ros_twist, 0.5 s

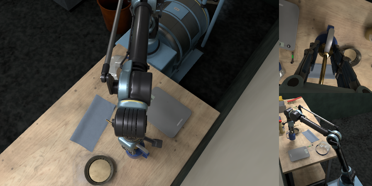R 895 441 1069, -1 1 -100, 100 7 -1, 39. Camera 1010 558 1858, -33 -26 -91, -63 77 0

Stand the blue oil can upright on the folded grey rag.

twist: {linear: {x: 0.013, y: -0.240, z: 0.011}, angular: {x: 0.00, y: 0.00, z: 0.00}}
gripper: {position: 0.029}
